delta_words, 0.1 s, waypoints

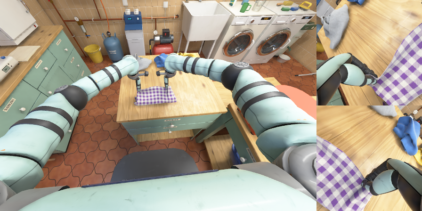R 60 537 474, 4 90 -44, -10 44 89, 0, tips 17 38 102, 17 46 106, 4 37 102. L -123 535 456, 5 90 -44, 9 -44 -89, 0, tips 11 -36 105, 19 -41 105, 3 -39 106. Base. Head -6 54. Camera 1422, 1 85 53, 100 -1 0

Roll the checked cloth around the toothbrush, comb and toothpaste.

R down 2 away 4 tipaway 0t498514493i500483492m500500500 L left 1 down 2 away 5 tipaway 0t504475489i497516493m501509495 B500500500 E500499
